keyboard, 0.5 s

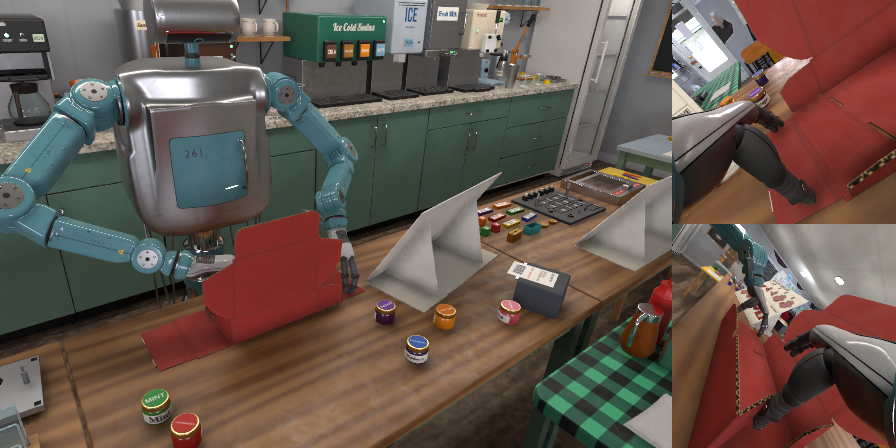R -202 632 920, 50 86 8, 85 -50 15, 96, tips 14 -12 123, 21 106 124, 4 106 126. L 24 690 1071, -14 98 -16, -58 4 82, 96, tips 15 12 122, 22 -106 124, 4 -106 125. Base. Camera 706, 2 44 90, 100 -4 0

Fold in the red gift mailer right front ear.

R> d1 w1 q1 thumb 1 0 1 L> x8 middle -1 0 1
